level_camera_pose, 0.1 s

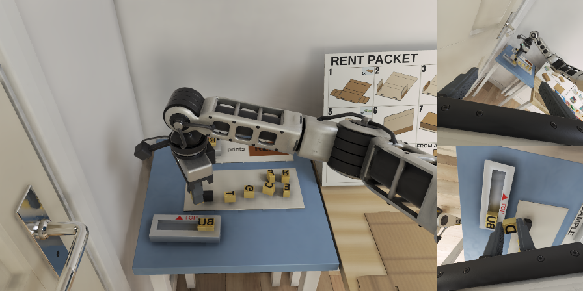R -71 567 501, 0 100 0, -39 0 92, 23. L -99 340 -102, -13 29 95, 90 -37 23, 110. Camera 648, -3 66 75, 100 4 0
R482642375500600500461500592023 L475585224487529595590463523110

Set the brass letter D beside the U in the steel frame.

R481642369500600500489500599017
